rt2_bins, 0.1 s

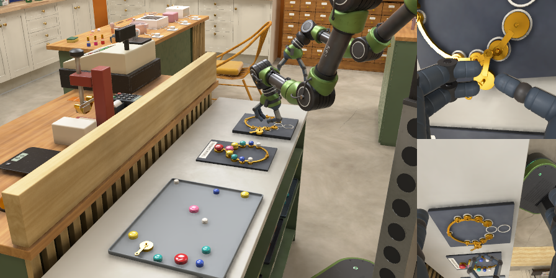R 700 -231 993, -14 22 -97, -84 -54 0, 126, tips 0 -75 146, 12 74 147, -12 74 147. L 558 72 885, 32 -10 -94, -91 -29 -28, 13, tips 0 16 130, 12 -13 131, -12 -14 131. Base. Camera -712 1380 1608, 72 -57 -41, -62 -79 0

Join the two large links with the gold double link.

0 128 128 128 128 128 128 0 128 128 128 128 128 128 128 128 128 128 128 128 128 128 128 246 128 127 128 128 129 128 128 129 128 128 128 128
